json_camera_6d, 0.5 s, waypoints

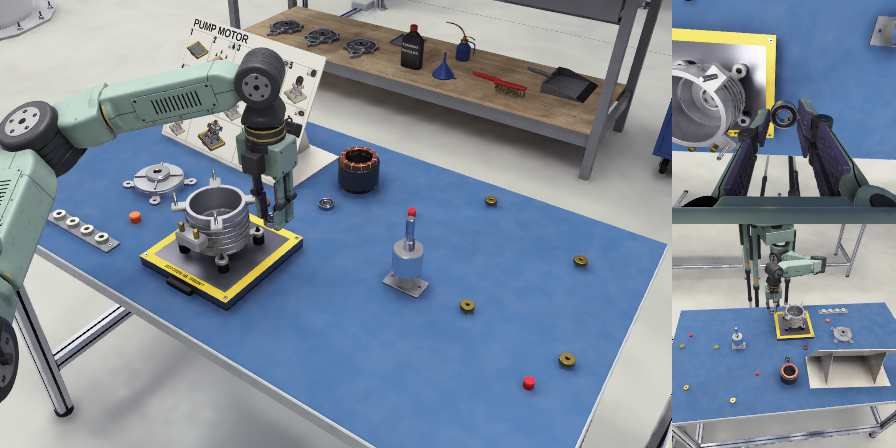R -108 -21 1083, 1 79 61, 85 32 -43, 33. Base. Camera 796, 0 -79 -61
{"arm": {"position": [-0.108, -0.021, 1.083], "rotation": [0.532, -0.523, 0.666, 0.847, 0.317, -0.428], "gripper": 0.033}, "base": [0.000, 0.000, 0.000]}

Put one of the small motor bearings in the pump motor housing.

{"arm": {"position": [-0.205, -0.082, 1.113], "rotation": [0.574, -0.503, 0.646, 0.819, 0.348, -0.457], "gripper": 0.023}, "base": [0.000, 0.000, 0.000]}
